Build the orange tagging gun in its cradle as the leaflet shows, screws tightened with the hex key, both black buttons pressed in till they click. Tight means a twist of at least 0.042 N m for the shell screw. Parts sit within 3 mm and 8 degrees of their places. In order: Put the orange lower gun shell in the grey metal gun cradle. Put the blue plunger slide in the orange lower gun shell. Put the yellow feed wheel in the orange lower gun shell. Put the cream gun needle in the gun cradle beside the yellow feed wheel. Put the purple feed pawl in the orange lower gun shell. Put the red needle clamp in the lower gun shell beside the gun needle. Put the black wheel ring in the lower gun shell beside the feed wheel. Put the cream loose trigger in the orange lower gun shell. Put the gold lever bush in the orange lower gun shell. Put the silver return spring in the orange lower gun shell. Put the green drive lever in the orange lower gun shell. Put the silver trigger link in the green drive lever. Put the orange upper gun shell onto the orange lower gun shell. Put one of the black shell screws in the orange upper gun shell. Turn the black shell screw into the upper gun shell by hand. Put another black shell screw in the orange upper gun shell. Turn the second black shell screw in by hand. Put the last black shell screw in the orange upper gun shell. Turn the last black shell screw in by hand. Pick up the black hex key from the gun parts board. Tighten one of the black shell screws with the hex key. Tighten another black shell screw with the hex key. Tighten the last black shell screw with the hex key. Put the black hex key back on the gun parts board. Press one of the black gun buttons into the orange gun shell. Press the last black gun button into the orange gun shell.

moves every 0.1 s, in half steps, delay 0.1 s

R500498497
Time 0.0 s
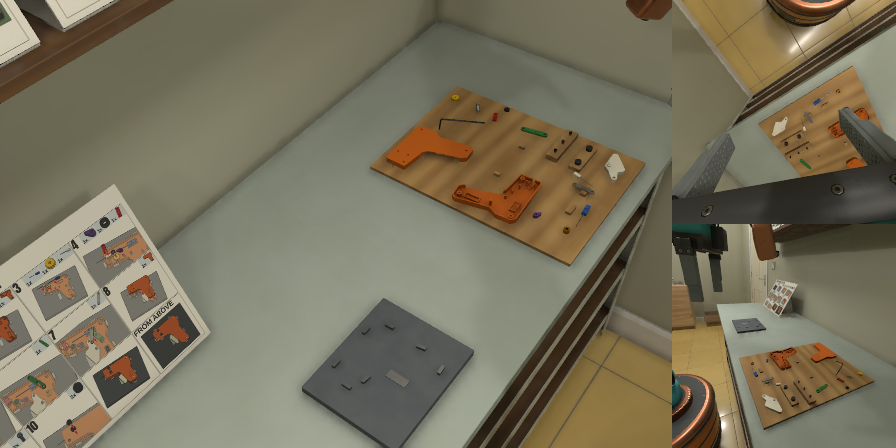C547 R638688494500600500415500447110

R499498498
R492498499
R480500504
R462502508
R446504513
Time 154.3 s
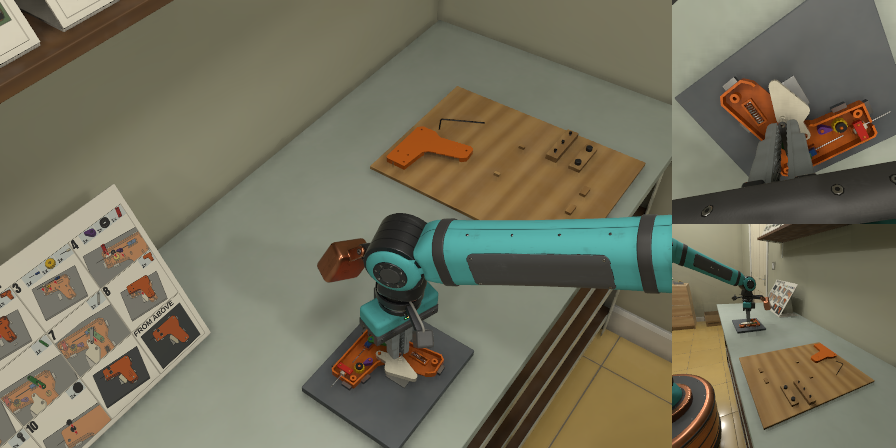C547 R517754420500600500416500446009

R502506499
R502506499
hold
R503502500
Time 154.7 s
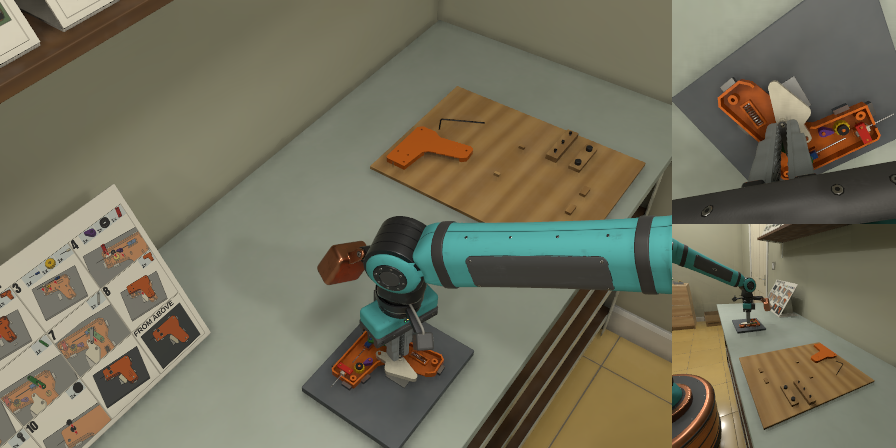C547 R517756420500600500416500446009

hold
hold
hold
R502498499500500500503
hold
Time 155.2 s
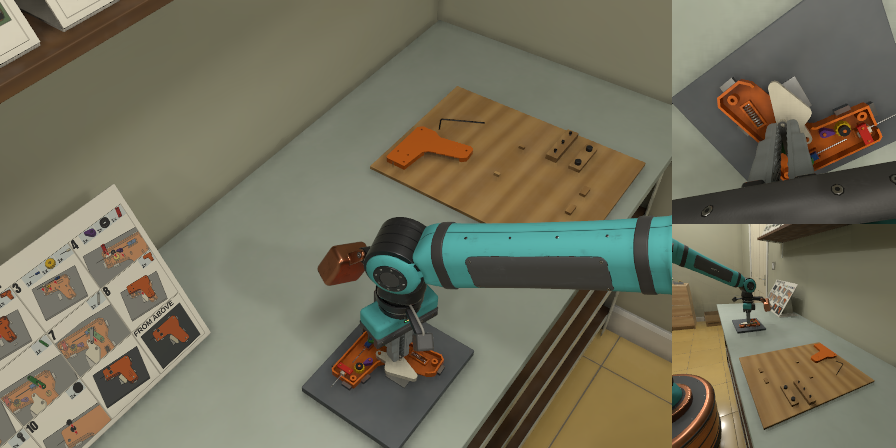C547 R517756420500600500416500446009

hold
R502494499
R503488500
R503478500
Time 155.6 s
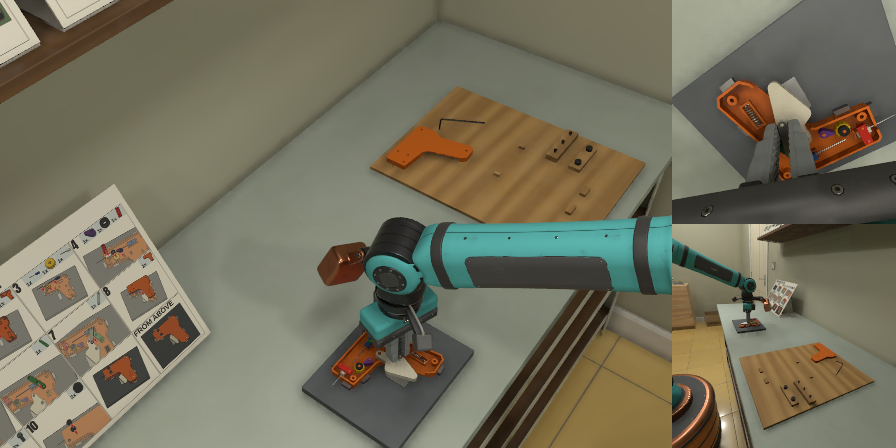C547 R517755420500600500416500446012

R503468500500500500539
R502460499
R502456499
R503466497
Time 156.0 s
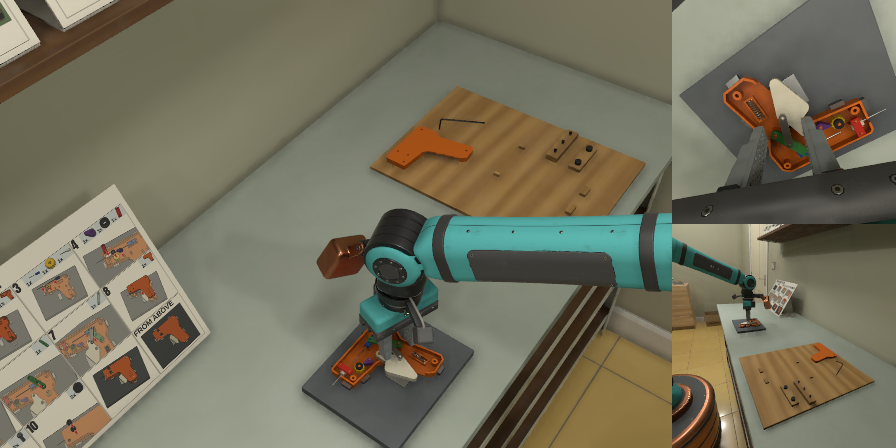C547 R517750420501600500416500446051

hold
hold
hold
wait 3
R503486516500492500509
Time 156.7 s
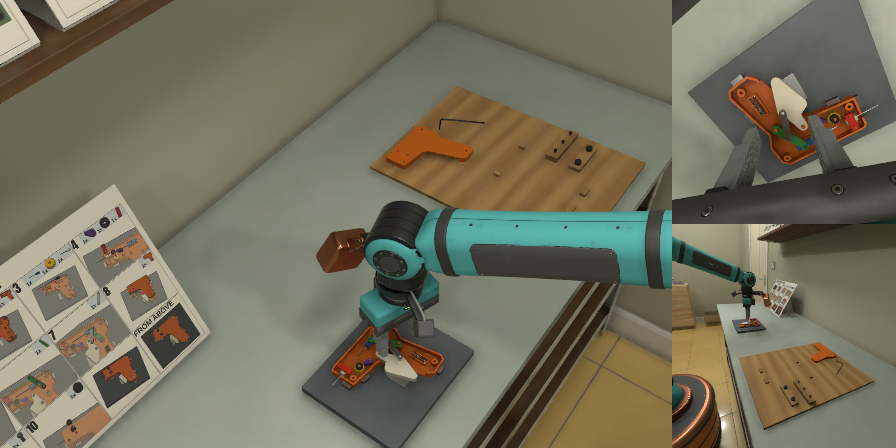C547 R517748420501600499416500446051

R505476537500480500500
R510474578500464500500
R513482614500452500500
R516490642501442502500
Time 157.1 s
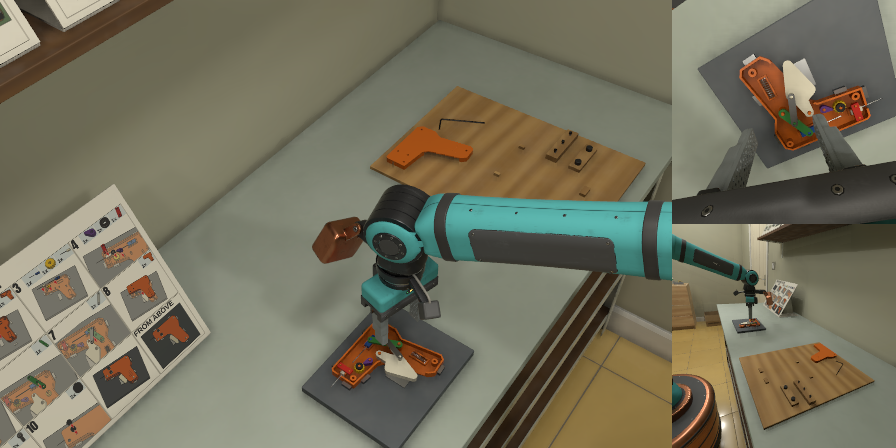C547 R518745430501600499426500433060

R516496655501438502500
R519496658501436502500
R517498659500436500500
R517498659500436500500
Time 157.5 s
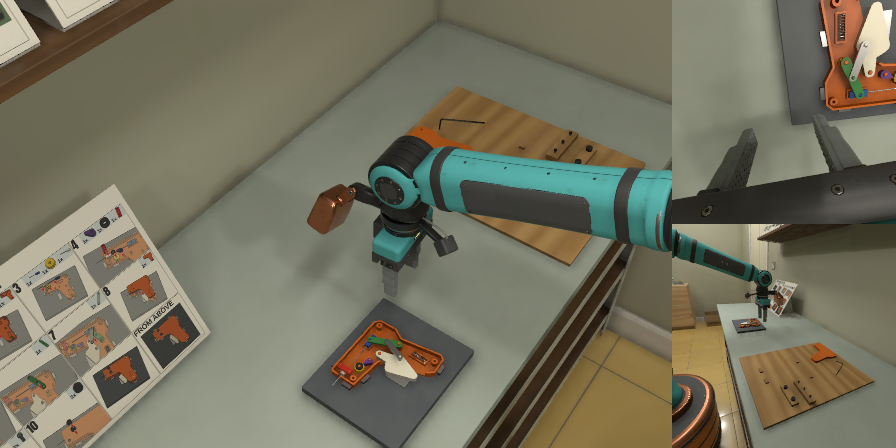C547 R520744455500600499455499411060

R517498659502436499500
R517498659503436500500
R517498659503436500500
R517498659501436502500
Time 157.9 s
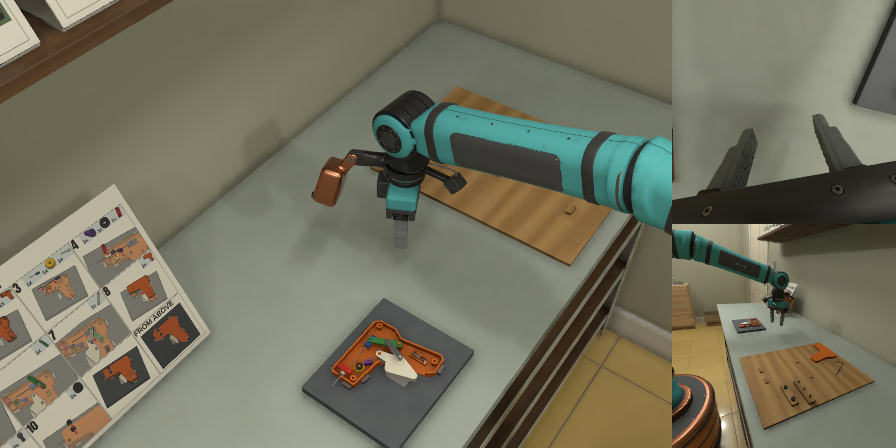C547 R522744482500600499490499401060

R517498659500436500500
R517498659502436499500
R517498659502436499500
R519498658503436500500
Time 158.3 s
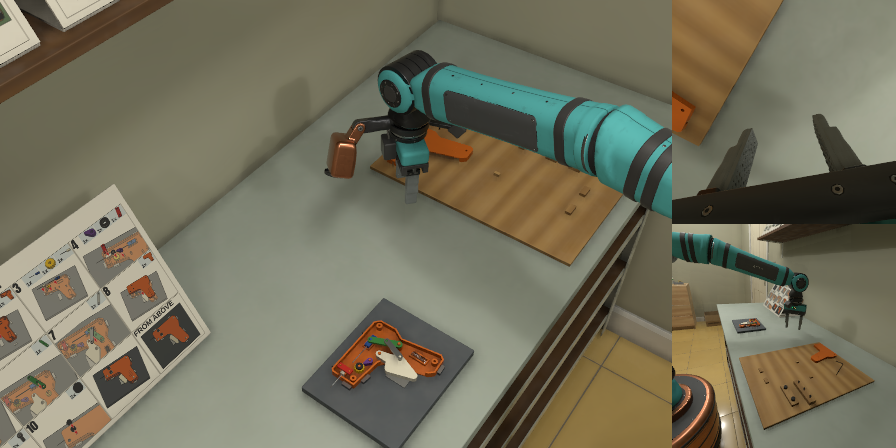C547 R525744508500600499527499404060

R518500657501438502500
R517504652501438502500
R515514643502442499500
R513530619502448499500
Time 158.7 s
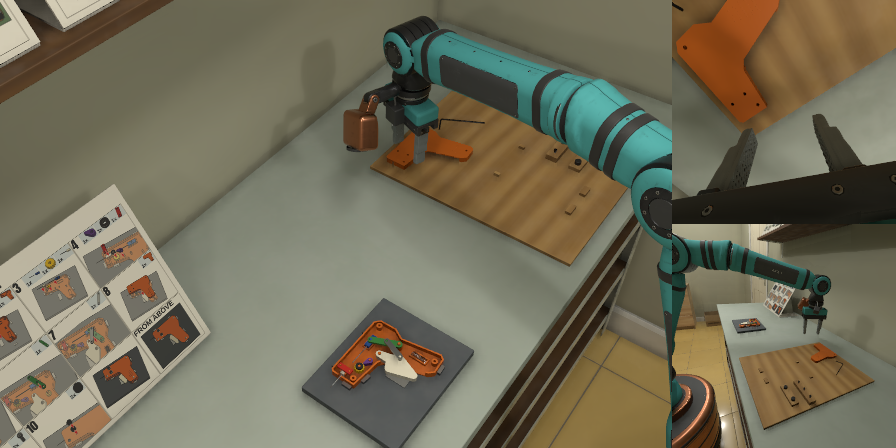C547 R528745534500600499559500419060

R510546588502456499500
R505552550502468499500
R503546523502480499500
R501530504
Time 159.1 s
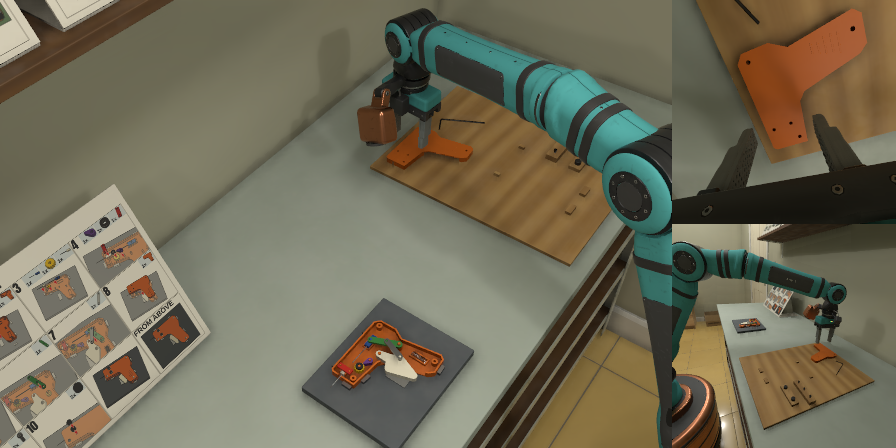C547 R529754546501600500575499434060

R502512499501496502500
R500502497
hold
R500498497500500500500
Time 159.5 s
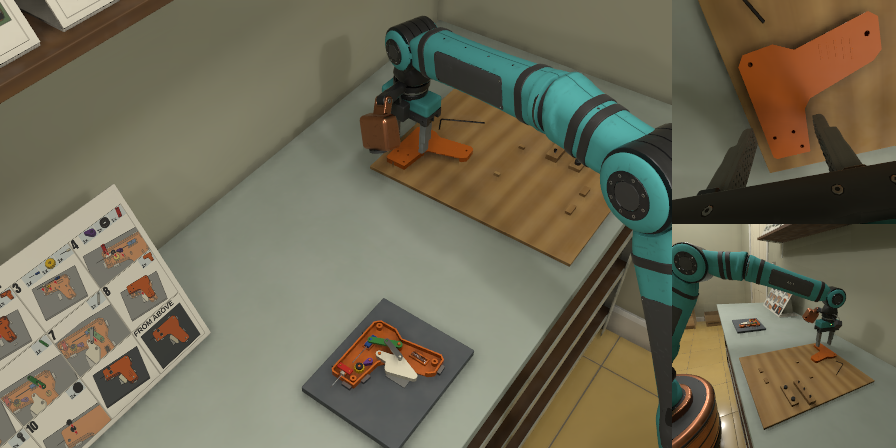C547 R529755546500600500576500435060

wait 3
R500496497
hold
hold
R499508498
R500518500
R500526500
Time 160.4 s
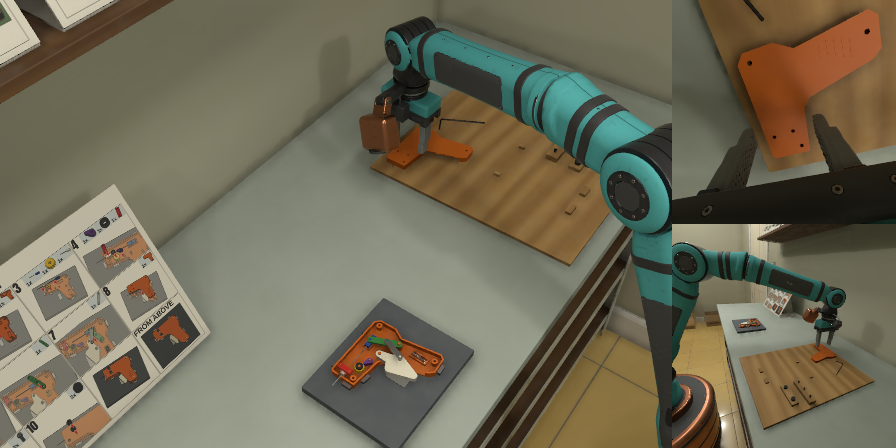C547 R529757546500600500576500435060

R502524499
R502518499
R500514497
R502508499
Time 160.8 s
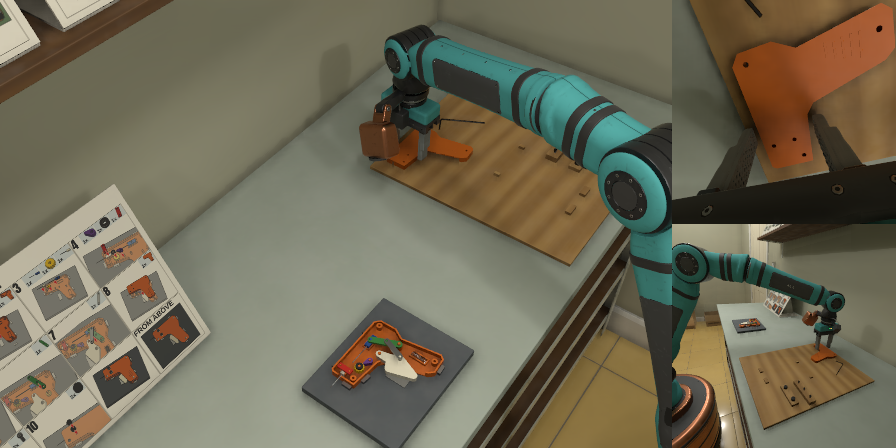C547 R529760546500600500576500435060

R502504499
R502500499
R502498499500500500486
hold
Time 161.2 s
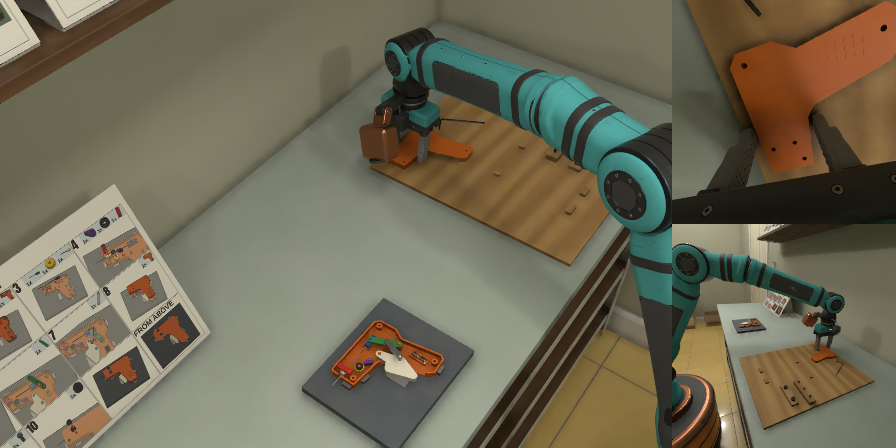C547 R529761546500600500576500435058

hold
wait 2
R499492498500500500493
R500486497500500500504
R500478497
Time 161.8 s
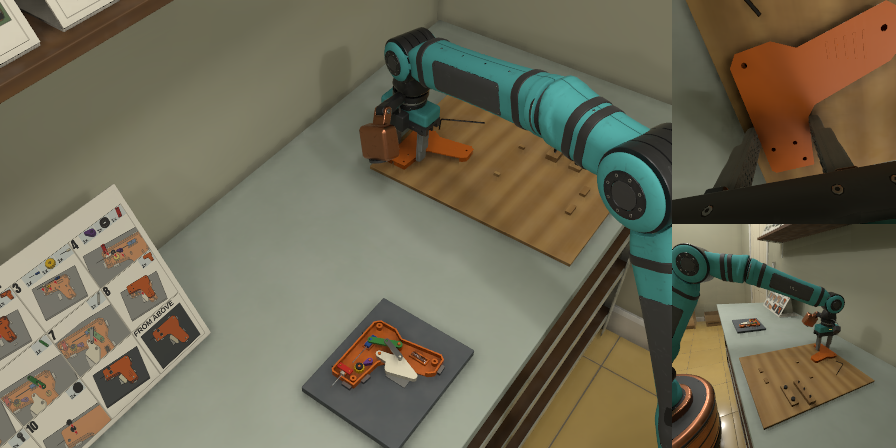C547 R529760546500600500576500435051

R502472499
R502468499
R502470499
hold
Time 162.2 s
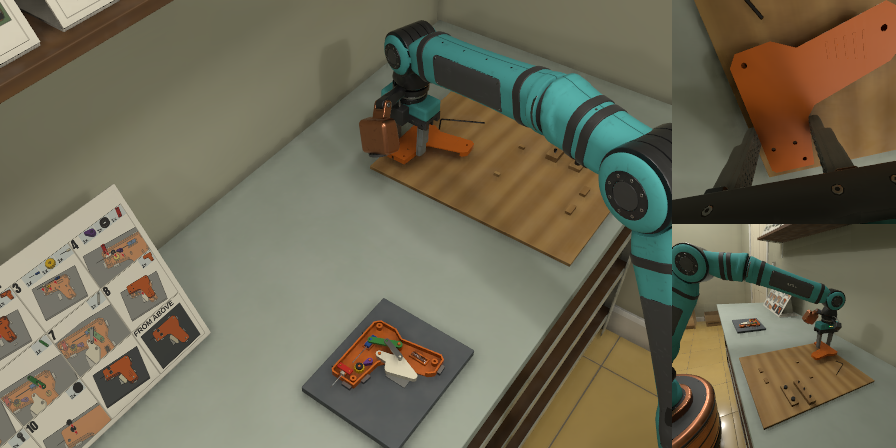C547 R529756546500600500576500435051

R502488499
hold
hold
R498476491
R495456478
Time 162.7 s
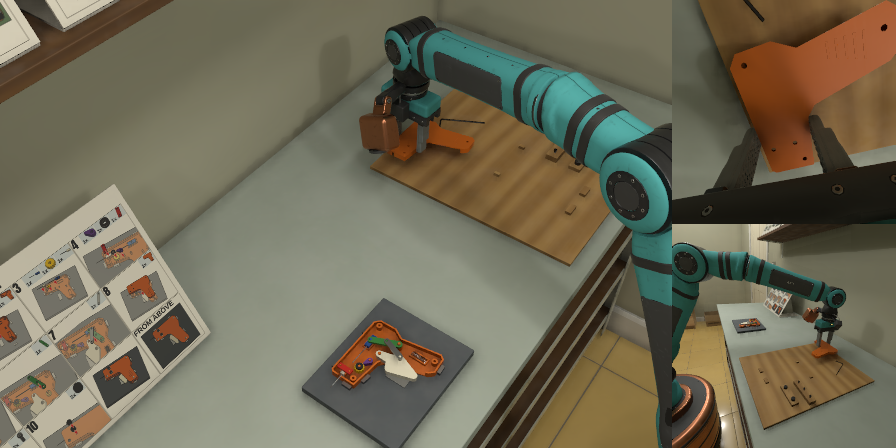C547 R529755546500600500576500435051

R489446439
R480452397
R474470361
R468482345
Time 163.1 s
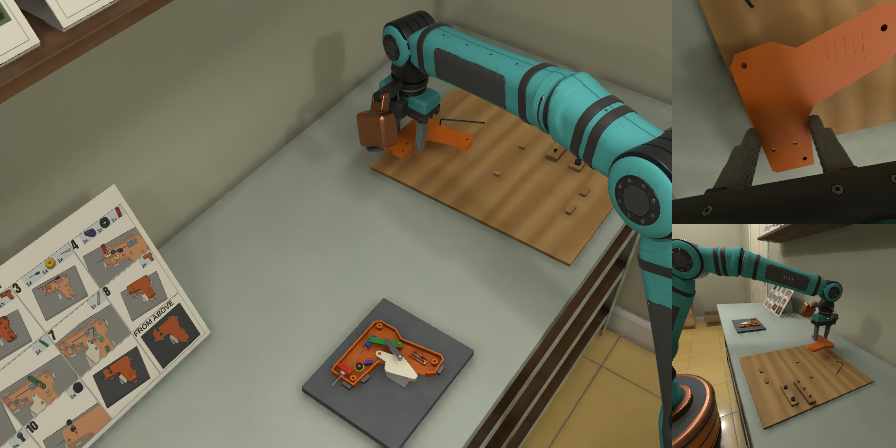C547 R526748535500600500576500435051

R467492341
R467496341
R467498338
R467498338
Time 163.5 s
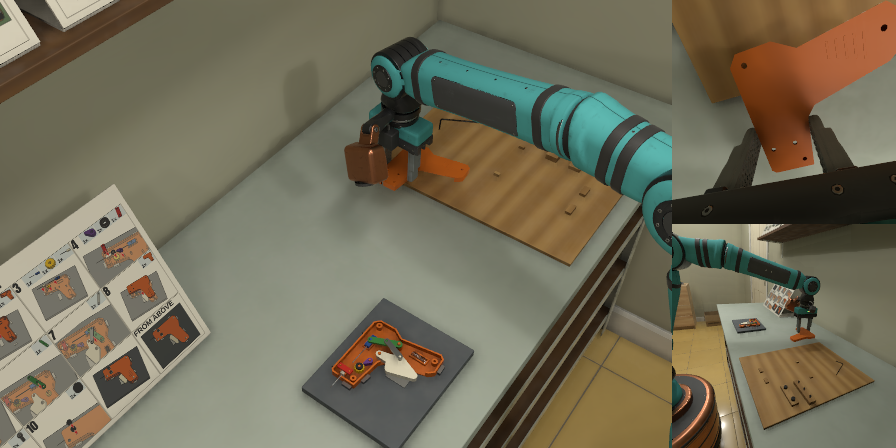C547 R521747509500600501576500435051

R467498338
R467498338
R469498339
R469498339
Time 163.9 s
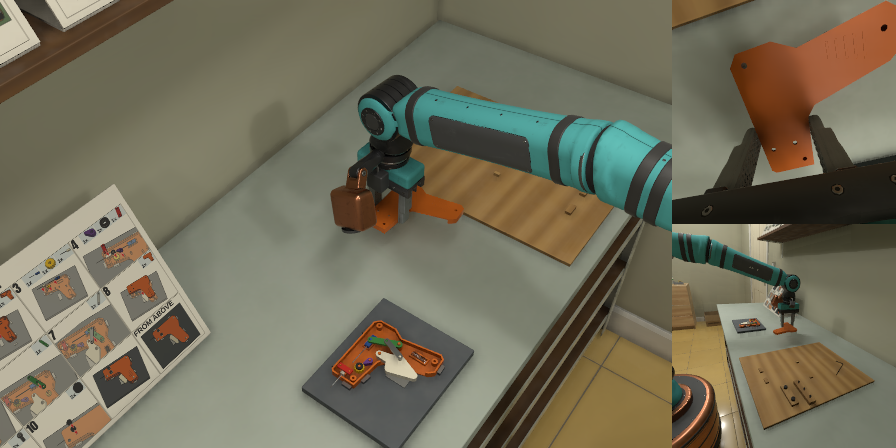C547 R515747483500600501576500435051

R469498339
R467498338
R467496338
R469498339
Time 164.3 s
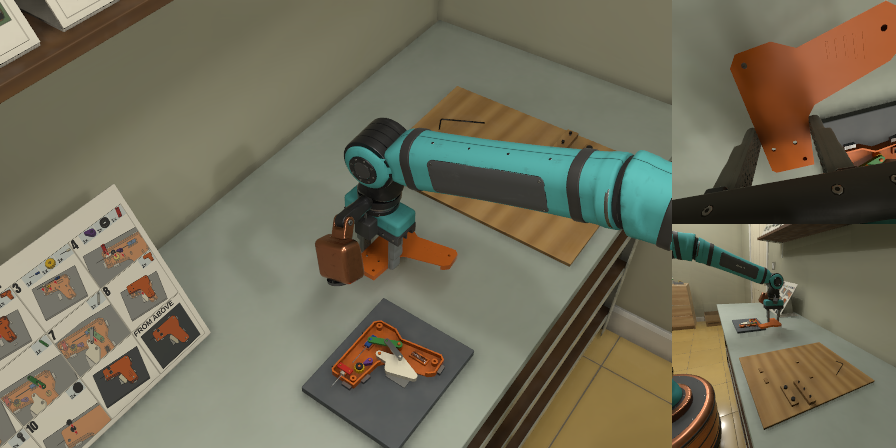C547 R509747456500600501576500435051

R470498341
R471504348
R474514368
R479526393
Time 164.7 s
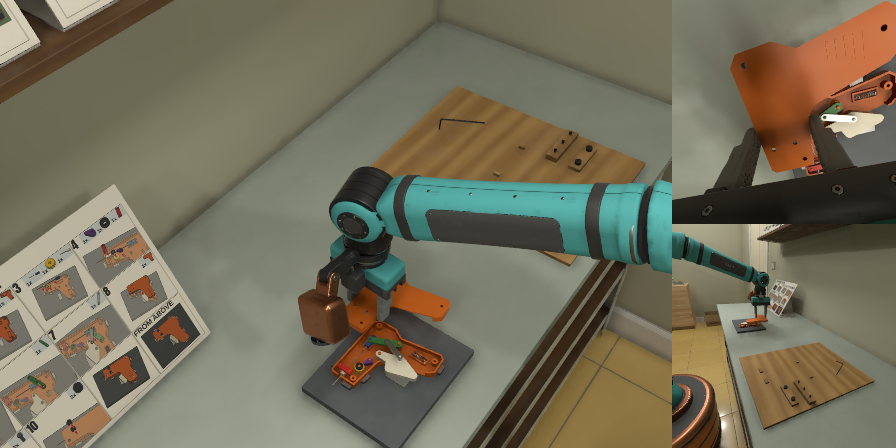C547 R504747431500600501576500435051

R487534431498502501500
R492536462
R499526486
R500514497498500501500
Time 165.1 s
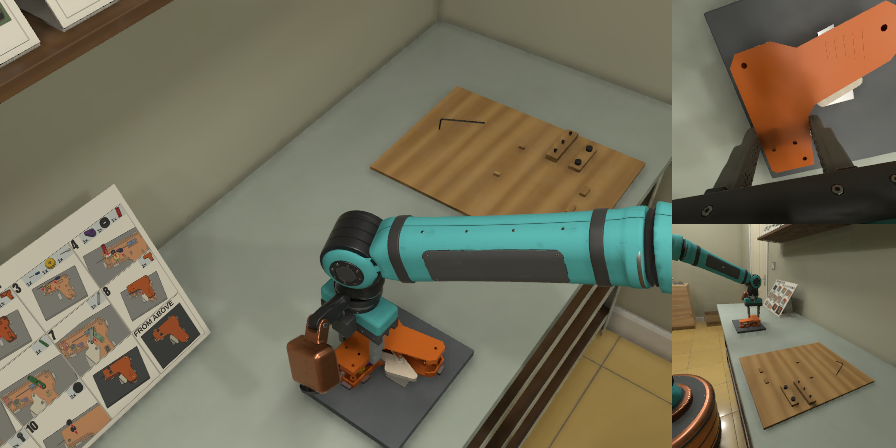C547 R502753419500600500575500434051

hold
hold
hold
hold
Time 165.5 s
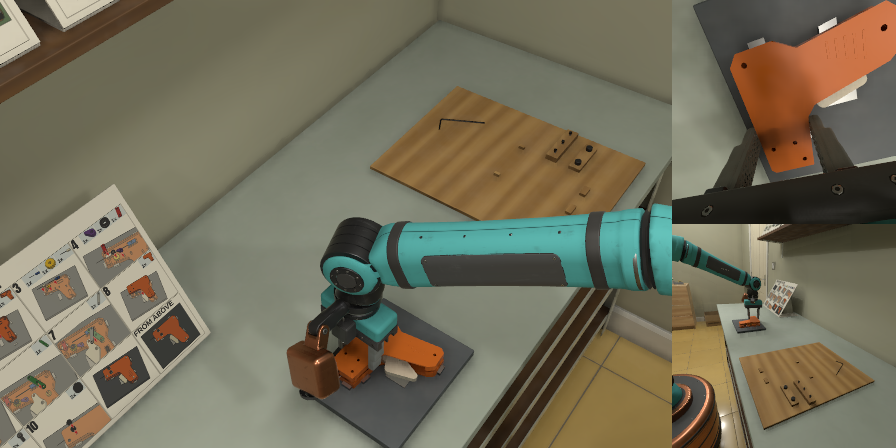C547 R501754419500600500575500434051

hold
R504496502
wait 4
R503502497
R503506497
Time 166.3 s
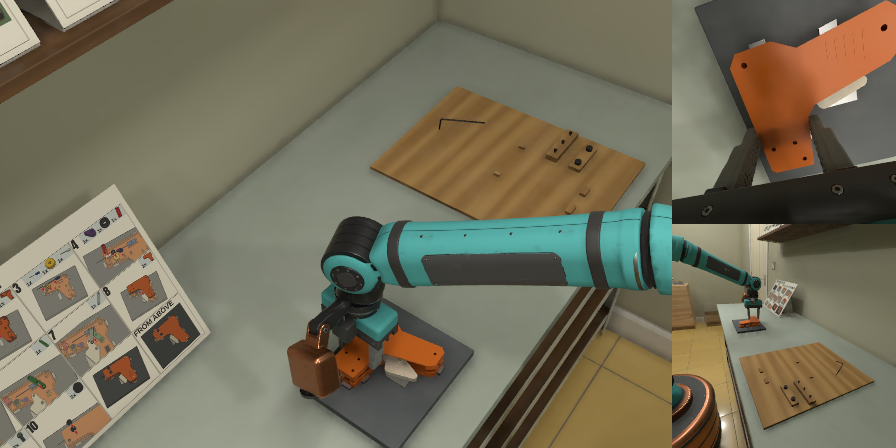C547 R502754419500600500575500434051

R503508497
R503506500
R503504500
R503504500
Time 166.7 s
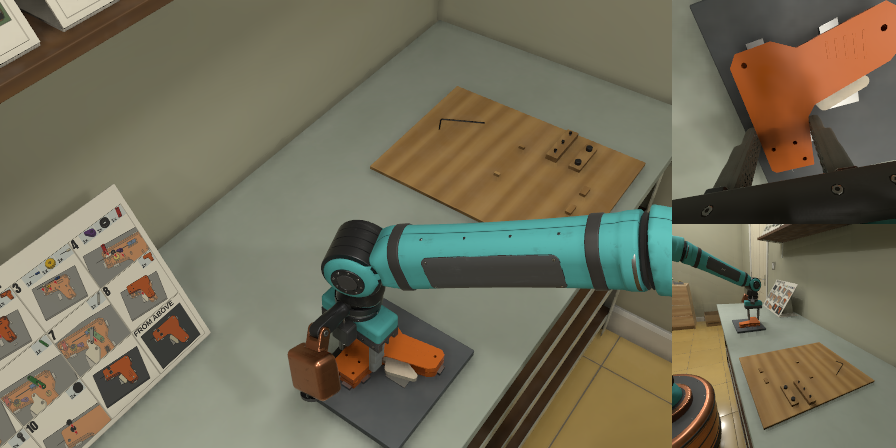C547 R502756419500600500575500434051

hold
hold
hold
R502498499500500500514
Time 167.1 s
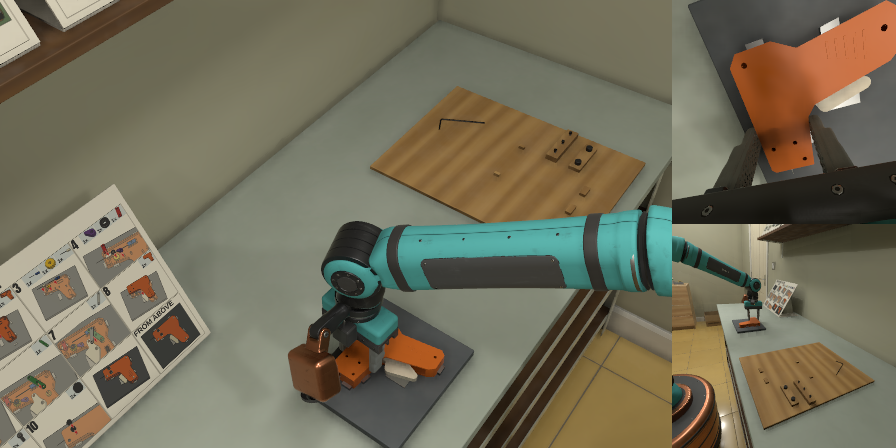C547 R502756419500600500575500434053

R502498499500500500503
hold
R503494500
R503488500
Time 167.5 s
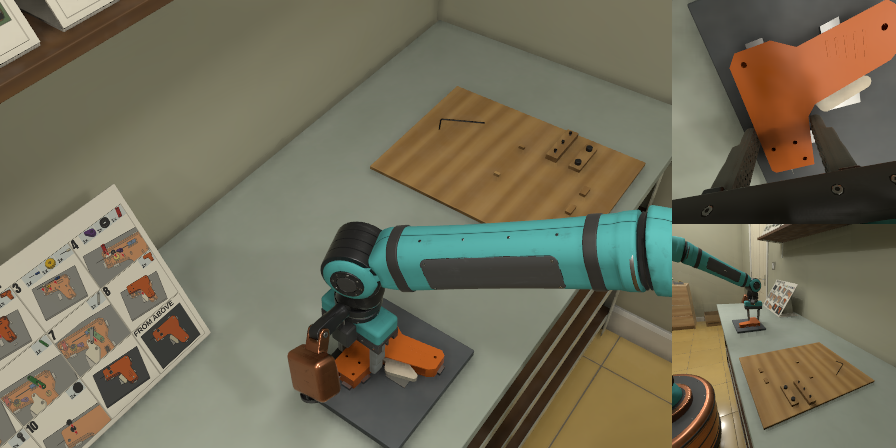C547 R502756419500600500575500434054

R503478500
R504468502
R516448516500496500500
R531434534500494500461
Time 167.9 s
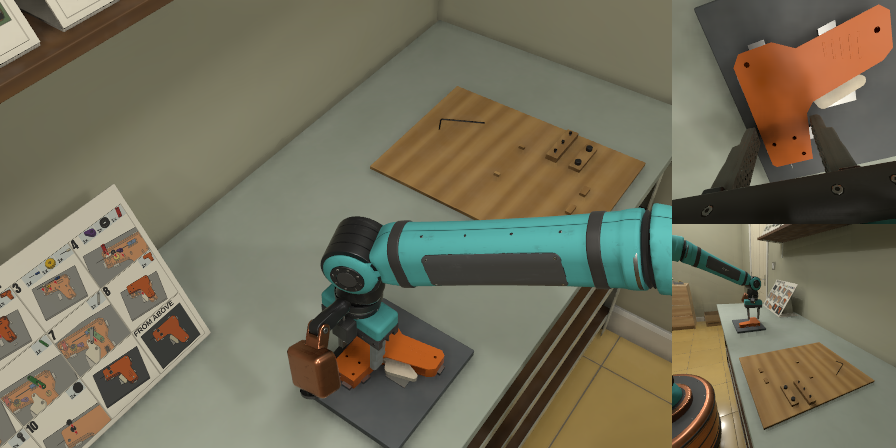C547 R502752420500600500576500435054

R559438568500490500500
R582458596500486500500
R598480616500484500500
R605492624500484500500
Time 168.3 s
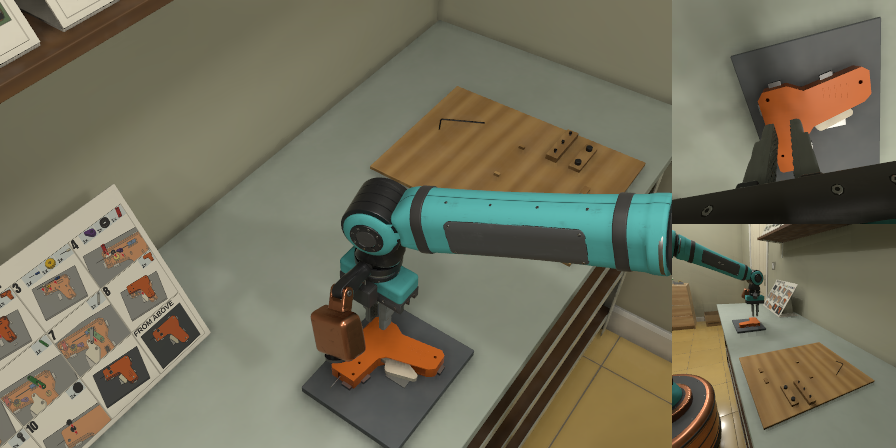C547 R515744436500600499581500441015

R606496625502484499500
R607498627502484499500
R606498628503484500500
R607498627503484500500
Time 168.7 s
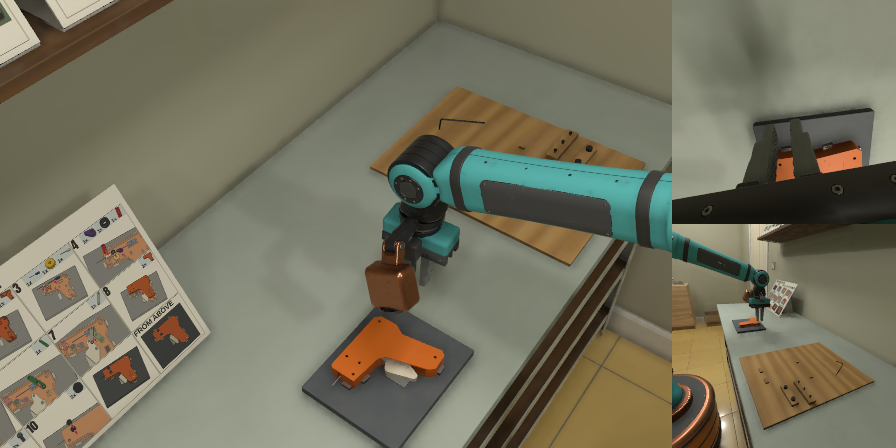C547 R530744454499600499585500448015

R607498627502484499500
R607498627503484497500
R606500628503484497500
R606500628503484497500
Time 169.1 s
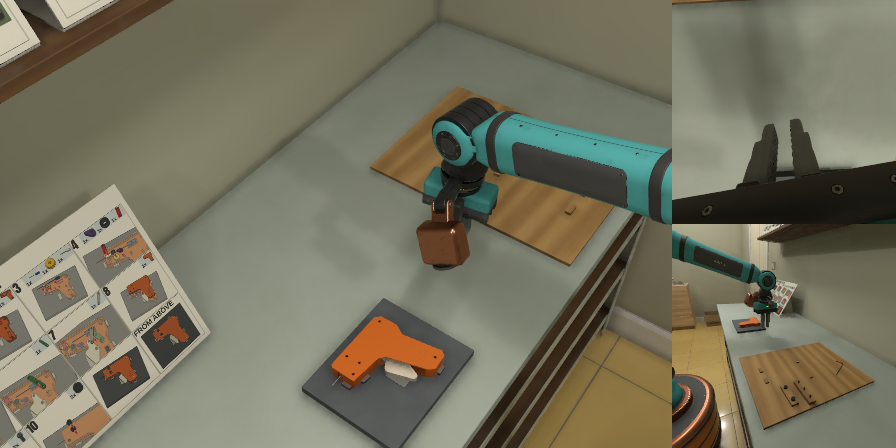C547 R547744475499600499590500456015

R606500628502484499500
R606500628502484499500
R607498627502484499500
R606498625502484499500
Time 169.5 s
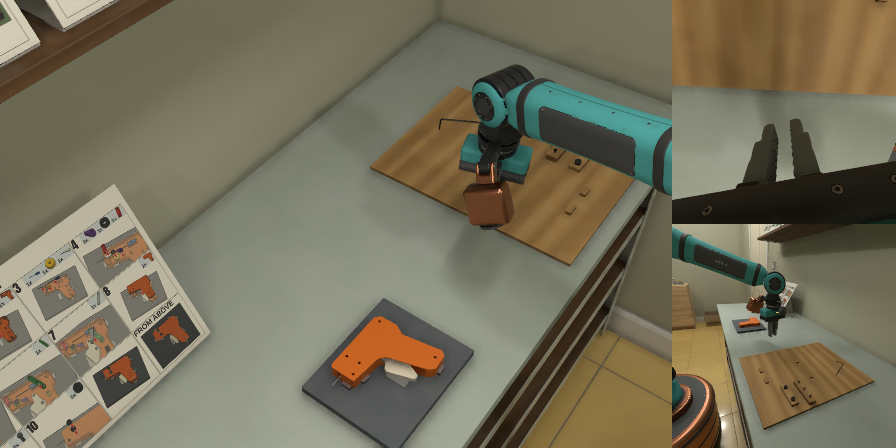C547 R564744495499600499594501465015

R606498625502484499500
R604500627503484497500
R606500628503484497500
R604502627503484497500
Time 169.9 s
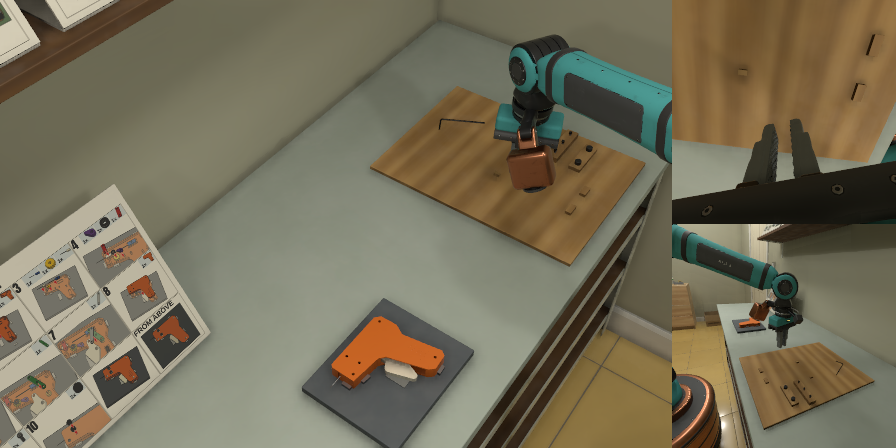C547 R584744519499600500597501475015

R603506622502484499500
R598514616502484499500
R582530596502486499500
R561546574502488499500
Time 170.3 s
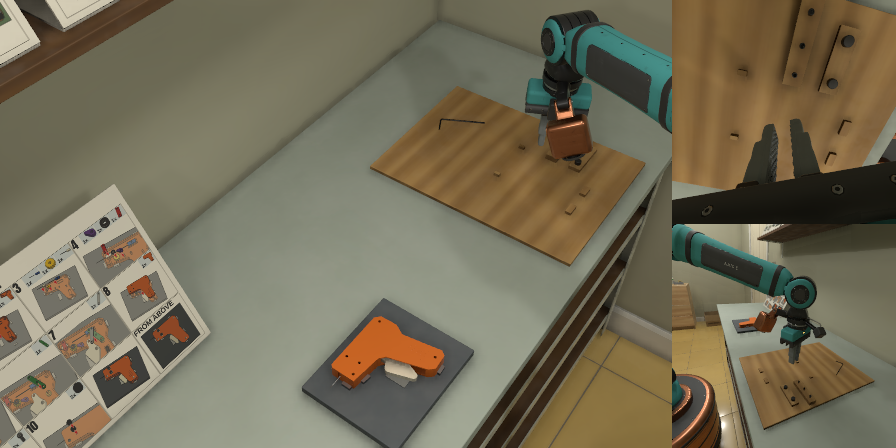C547 R598746536499600499598501482015

R534552542
R517548520500496497500
R504530505
R502514499502498499500
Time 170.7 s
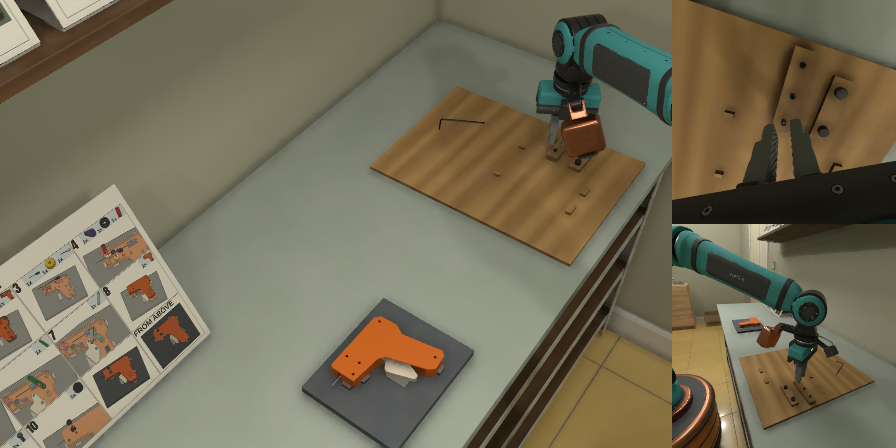C547 R602754541500600499599500486015

R499504498
hold
hold
hold
hold
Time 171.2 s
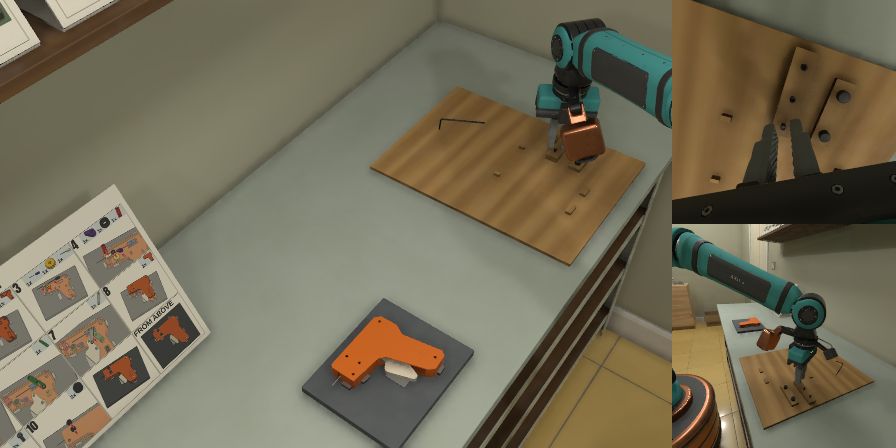C547 R602755541500600500599500487015

R497498497
R496498495
hold
hold
hold
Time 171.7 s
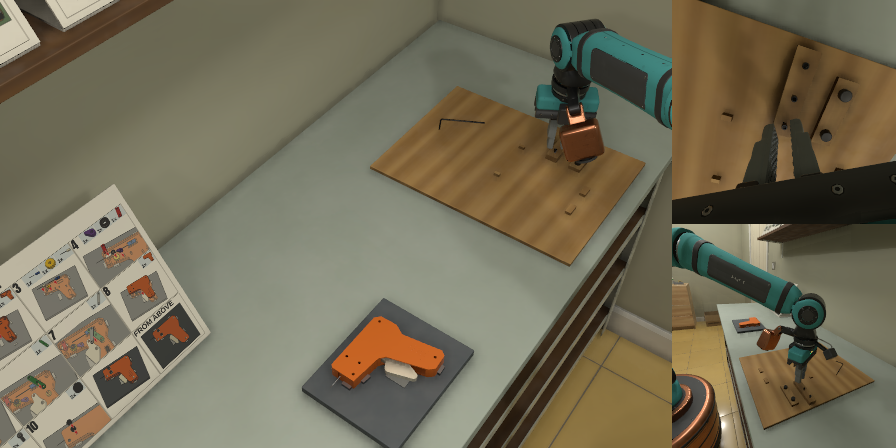C547 R602755541500600500599500487015

hold
R500504497
R499510496
R499514496
R499512496
R500506497
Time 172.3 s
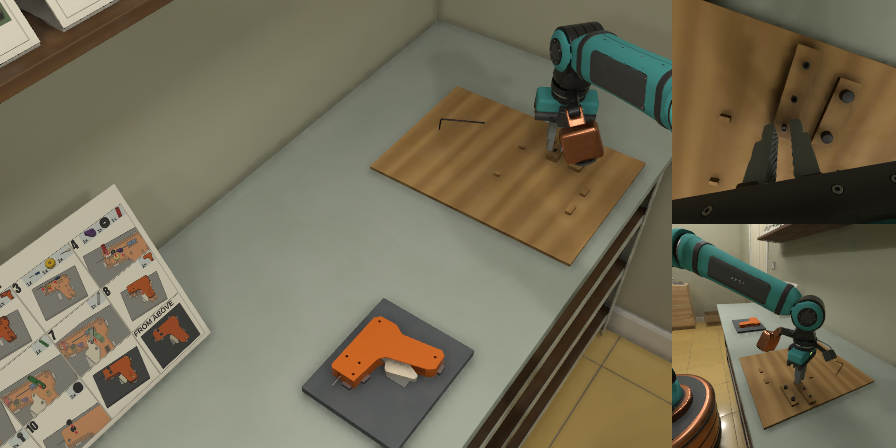C547 R602757541500600500599500487015

hold
hold
R499498498
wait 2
R500498497500500500485
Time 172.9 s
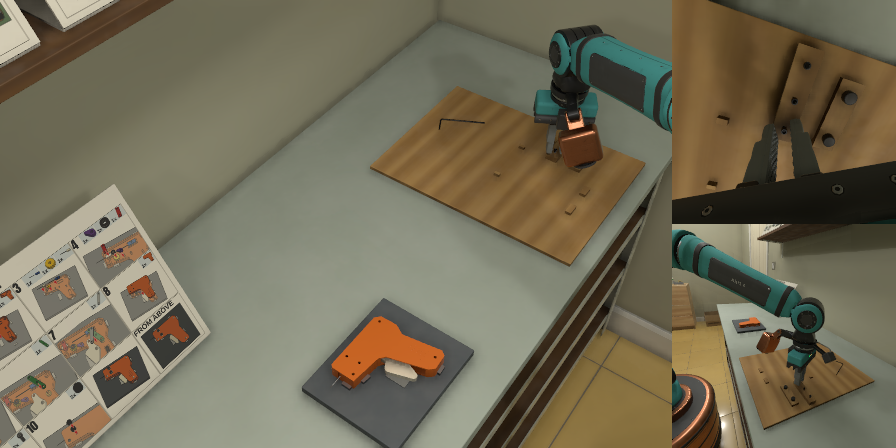C547 R602758541500600500599500487015

hold
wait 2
R499494498
R499490498
R499484498
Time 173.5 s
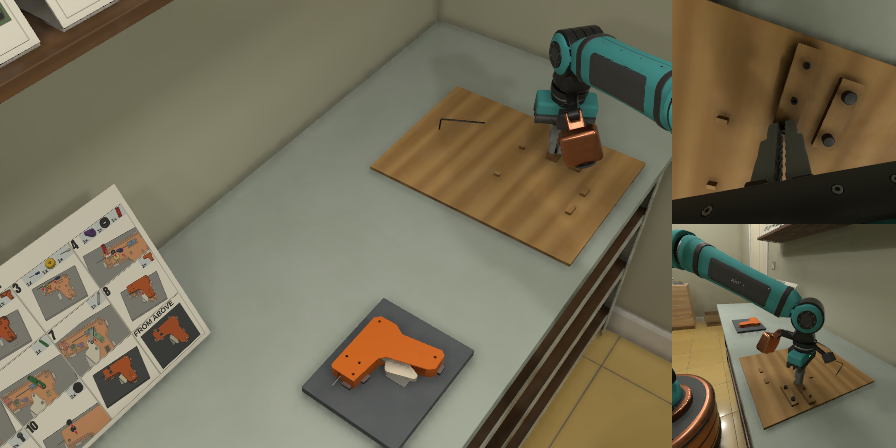C547 R602758541500600500599500487006

R500478497
R500472497
R500472497
R499476498
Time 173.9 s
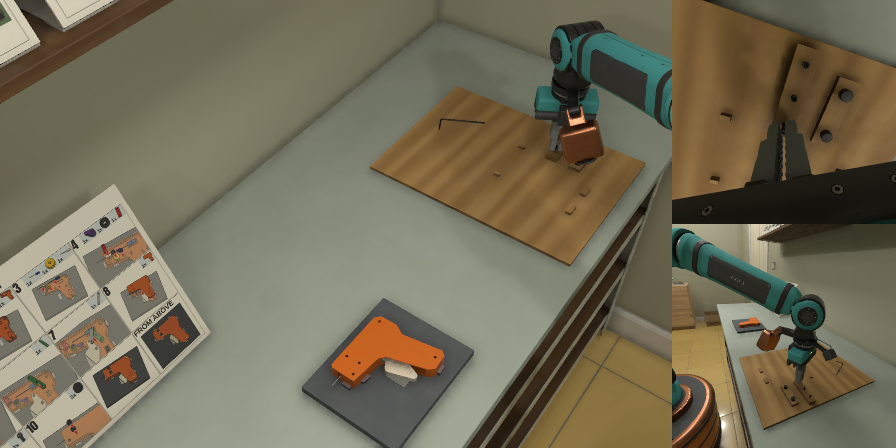C547 R602755541500600500599500487006

hold
hold
R500496497
hold
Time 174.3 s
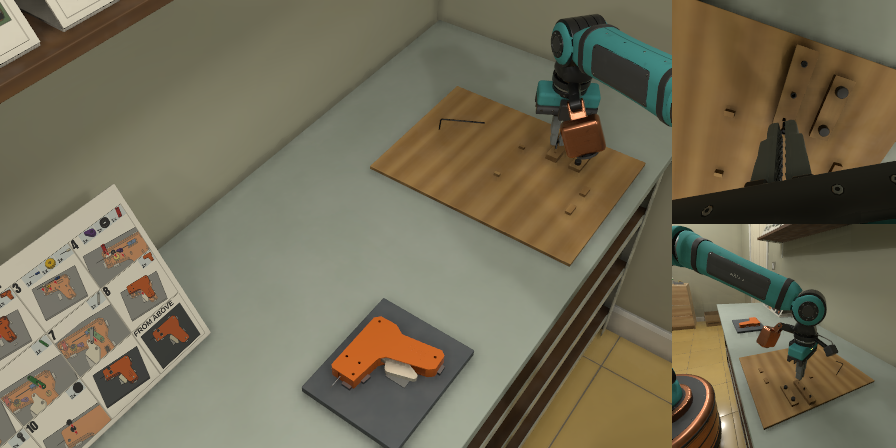C547 R602753541500600500599500487006

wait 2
R496476493500496500500
R490456485500492500500
R466440456500484500500
R440444425502476499500
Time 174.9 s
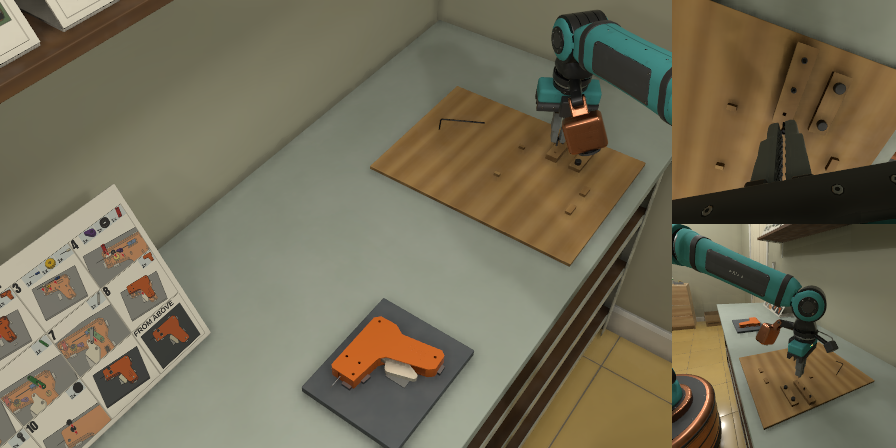C547 R601748539500600500600500490006

R418460394502472499500
R406478380500470500500
R403492373498468501500
R400496372498468501500
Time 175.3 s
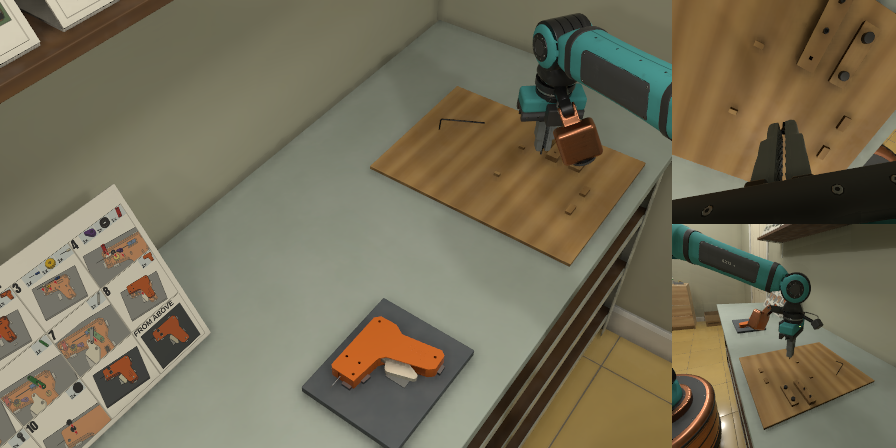C547 R584743519500600500600500509006

R402498371498468501500
R402498371498468501500
R402498371498468501500
R400498370498468501500
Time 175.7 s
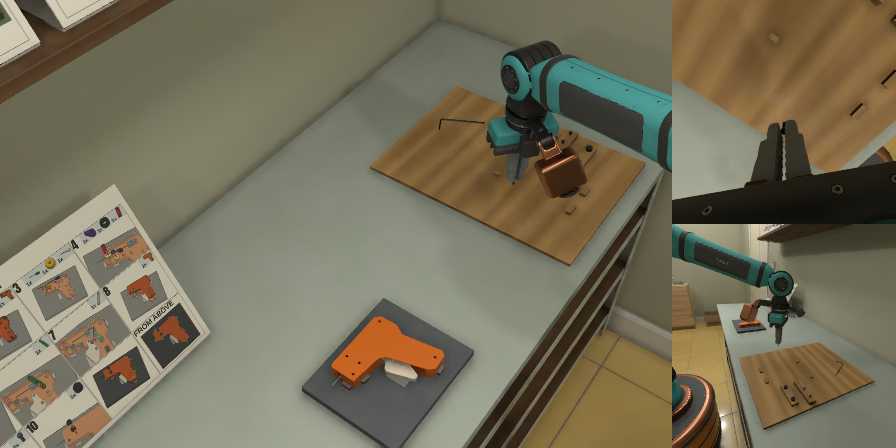C547 R570743500500600500597499525006

R399498371498468501500
R399498371498468501500
R400500372498468501500
R402498371500468503500
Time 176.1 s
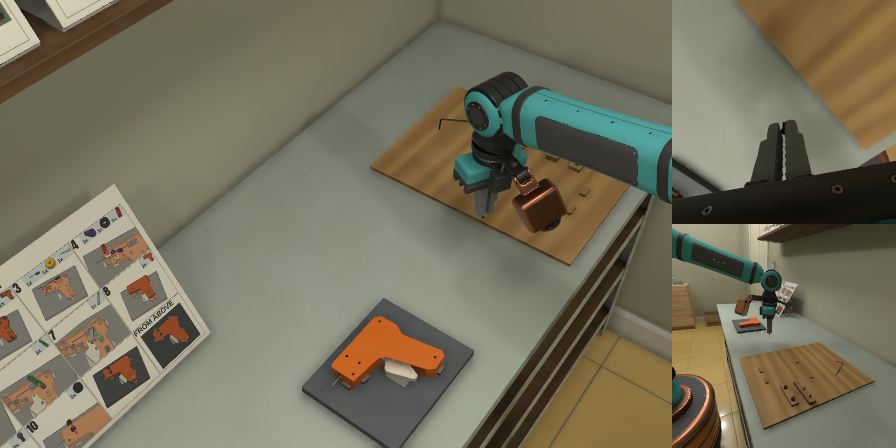C547 R551743477501600501590499544006

R402500371498468504500
R402498371497468503500
R400498372497468503500
R400498372498468501500
